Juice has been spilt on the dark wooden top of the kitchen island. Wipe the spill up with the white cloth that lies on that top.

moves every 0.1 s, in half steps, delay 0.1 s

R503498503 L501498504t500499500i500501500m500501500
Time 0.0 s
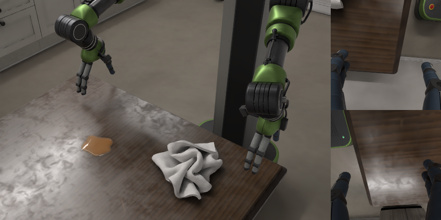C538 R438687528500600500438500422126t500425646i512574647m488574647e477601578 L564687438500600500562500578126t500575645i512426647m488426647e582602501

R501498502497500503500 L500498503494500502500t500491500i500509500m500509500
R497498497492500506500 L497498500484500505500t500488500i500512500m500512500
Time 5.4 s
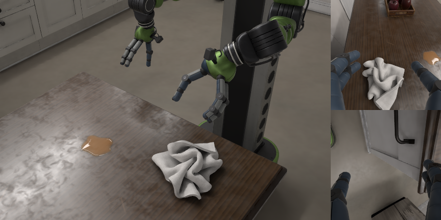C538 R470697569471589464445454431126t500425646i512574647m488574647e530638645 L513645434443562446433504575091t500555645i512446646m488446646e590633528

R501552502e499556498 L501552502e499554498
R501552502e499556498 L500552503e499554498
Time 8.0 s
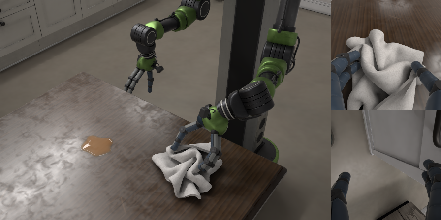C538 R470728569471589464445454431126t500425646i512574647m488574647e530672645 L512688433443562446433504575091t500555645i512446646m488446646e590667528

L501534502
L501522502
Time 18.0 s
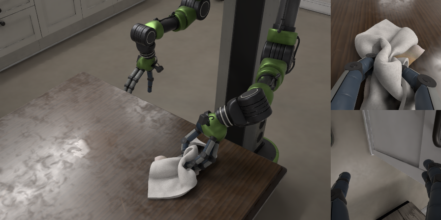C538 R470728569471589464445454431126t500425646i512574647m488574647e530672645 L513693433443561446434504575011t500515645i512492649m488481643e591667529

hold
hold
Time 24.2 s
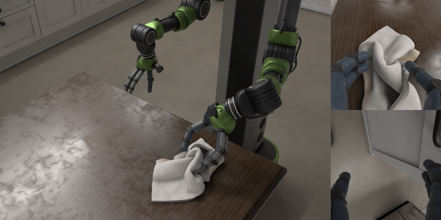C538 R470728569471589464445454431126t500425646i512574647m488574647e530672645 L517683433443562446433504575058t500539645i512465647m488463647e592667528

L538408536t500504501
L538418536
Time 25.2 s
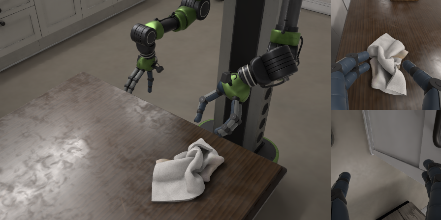C538 R470728569471589464445454431126t500425646i512574647m488574647e530672645 L525665441443562446433504575059t500539646i512462647m488463647e594668530

hold
hold
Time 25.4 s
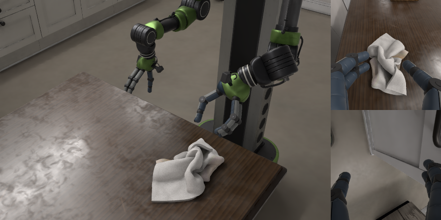C538 R470728569471589464445454431126t500425646i512574647m488574647e530672645 L526665441443562446433504575059t500539646i512462647m488463647e594668530

hold
hold
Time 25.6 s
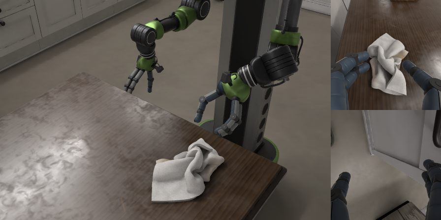C538 R470728569471589464445454431126t500425646i512574647m488574647e530672645 L526665441443562446433504575059t500539646i512462647m488463647e594668530

hold
hold
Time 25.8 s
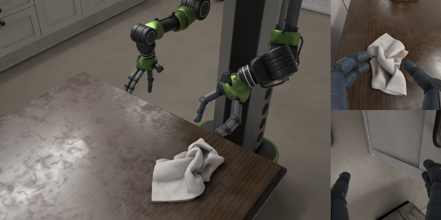C538 R470728569471589464445454431126t500425646i512574647m488574647e530672645 L525665441443562446433504575059t500539646i512462647m488463647e594668530

hold
hold
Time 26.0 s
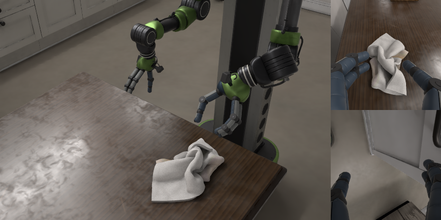C538 R470728569471589464445454431126t500425646i512574647m488574647e530672645 L525665441443562446433504575059t500539646i512462647m488463647e594668530

hold
hold
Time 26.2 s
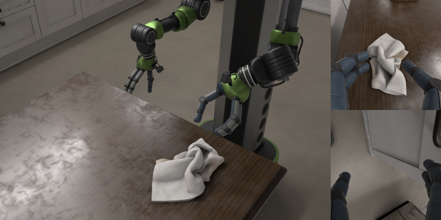C538 R470728569471589464445454431126t500425646i512574647m488574647e530672645 L525665441443562446433504575059t500539646i512462647m488463647e594668530

hold
hold
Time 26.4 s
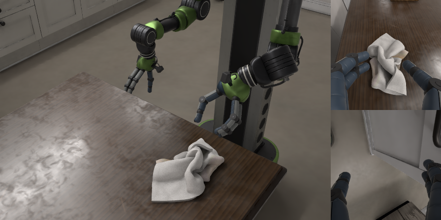C538 R470728569471589464445454431126t500425646i512574647m488574647e530672645 L525665441443562446433504575059t500539646i512462647m488463647e594668530

done
